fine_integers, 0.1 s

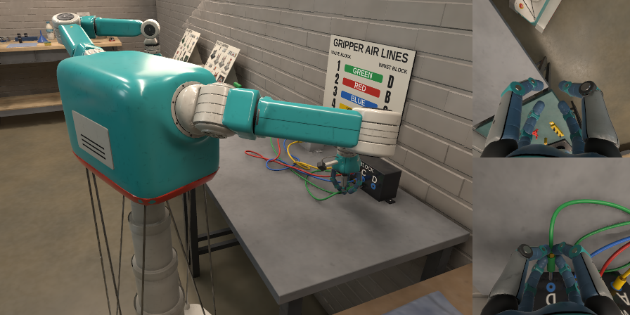R 456 -389 52, 9 -4 -100, 93 36 7, 12, tips 0 -10 122, 10 0 122, 0 15 124, -15 0 124. L 331 419 250, -1 0 -100, -99 15 1, 36, tips 0 25 123, 25 0 123, 0 -25 123, -25 0 123. Base. Camera -443 -809 614, 64 63 -44, 71 -71 0
45629,-38917,5196,17306,25074,297,1218,0,-1023,12228,1032,0,12203,0,1535,12388,-1515,0,12387,33080,41939,24958,20438,-23745,-80,3591,0,2470,12304,2492,0,12315,0,-2461,12295,-2479,0,12295,0,0,0

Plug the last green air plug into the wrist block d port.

47038,-39703,4828,17297,24988,316,2,0,-25,11628,-467,0,11304,0,-566,11289,485,0,11288,33073,41961,24947,20435,-23743,-83,3617,0,2471,12377,2553,0,12298,0,-2452,12299,-2480,0,12266,-9,0,-4
